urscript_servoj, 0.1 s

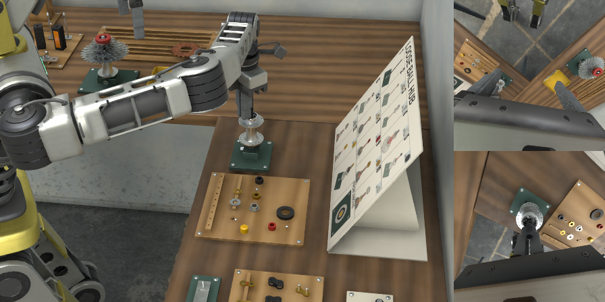R joints 98 8 -103 67 -78 82 44, 516 -14 121, 0 0 -100, 23 -97 0, 5. L joints 131 39 -94 114 128 -97 76, 319 121 324, 0 0 -100, 0 100 0, 110. Torso joints 433. Base. Camera 1 -1300 1046, 28 75 -60, 93 -36 -3
servoj([1.7111, 0.1366, -1.8022, 1.1656, -1.3566, 1.4336, 0.7663]) # right
rq_move(244) # right
servoj([2.2837, 0.6796, -1.6450, 1.9892, 2.2305, -1.6875, 1.3286]) # left
rq_move(0) # left
set_torso([0.433])
set_base([0.000, 0.000, 0.0000])

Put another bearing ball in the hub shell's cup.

rq_move(209) # right
set_base([0.000, 0.000, 0.0003])
